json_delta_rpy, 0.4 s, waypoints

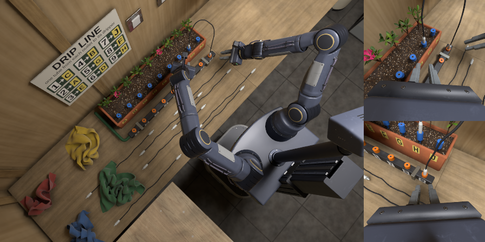R 544 -213 85, 64 28 -71, 52 -84 15, 21. L 636 -13 156, 38 -57 -73, -87 -48 -8, 21. Base. Camera 275 393 1307, 14 -15 -98, -72 -69 0

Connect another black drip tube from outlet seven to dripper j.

{"right": {"position": {"x": -17.9, "y": -17.4, "z": 17.2}, "rotation": {"roll": -18.6, "pitch": 15.4, "yaw": 11.4}}, "left": {"position": {"x": -47.0, "y": 71.8, "z": 17.8}, "rotation": {"roll": 22.3, "pitch": 8.3, "yaw": -5.5}}}
